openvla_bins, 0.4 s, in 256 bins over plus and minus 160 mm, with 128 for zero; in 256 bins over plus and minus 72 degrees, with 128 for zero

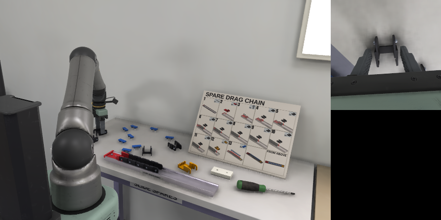R -340 101 1459, -2 95 32, 56 28 -78, 54. Base. Camera 603, 2 -95 -32

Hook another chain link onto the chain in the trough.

128 128 128 128 128 128 75 128 128 128
